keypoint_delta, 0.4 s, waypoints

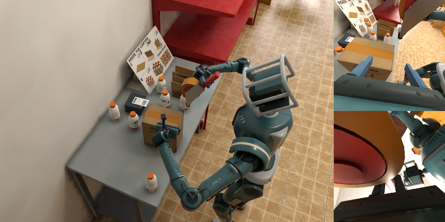R 187 1117 1078, 2 -45 -89, 78 56 -27, 22. L 10 1262 929, 26 54 80, 95 1 -31, 88. Base. Camera 2432, -1 78 63, 100 1 0

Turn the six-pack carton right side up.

R498498501520512495486488506 L500500499500500499500500499 B500500500
